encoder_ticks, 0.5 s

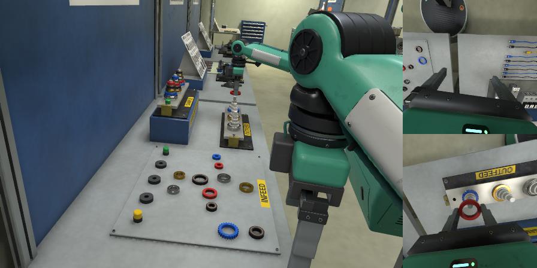R joints 82 77 -70 66 83 -100 -21, 530 -734 149, -1 0 -100, -16 99 0, 51. L joints 121 86 -82 133 -60 115 -125, 320 387 294, 0 -1 -100, 0 100 -1, 110. Torso joints 604. Camera 380 703 537, 19 -90 -40, -97 -24 7
2978,2927,1250,2798,2995,905,1806,51,3422,3023,1116,3562,1370,3358,622,110,604

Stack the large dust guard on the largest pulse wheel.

2970,2928,1249,2803,2995,914,1810,42,3422,3023,1116,3562,1370,3358,622,110,604
